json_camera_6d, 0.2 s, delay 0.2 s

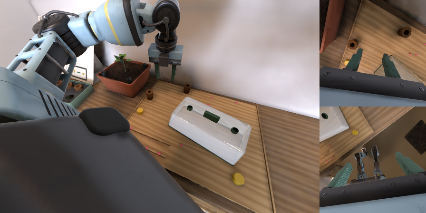R 238 119 74, 0 67 74, 70 53 -48, 110. L 23 -124 475, 2 57 82, 98 15 -13, 50. Base. Head 46 48. Camera 406, 0 -67 -74
{"right": {"position": [0.238, 0.119, 0.074], "rotation": [0.717, -0.515, 0.470, 0.697, 0.529, -0.484], "gripper": 0.110}, "left": {"position": [0.023, -0.124, 0.475], "rotation": [0.202, -0.806, 0.557, 0.979, 0.152, -0.134], "gripper": 0.050}, "base": [0.000, 0.000, 0.000], "head": [0.798, 0.831]}

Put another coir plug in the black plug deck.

{"right": {"position": [0.238, 0.119, 0.074], "rotation": [0.717, -0.515, 0.470, 0.697, 0.529, -0.483], "gripper": 0.110}, "left": {"position": [0.106, -0.147, 0.506], "rotation": [0.340, -0.778, 0.528, 0.939, 0.254, -0.230], "gripper": 0.050}, "base": [0.000, 0.000, 0.000], "head": [0.798, 0.831]}
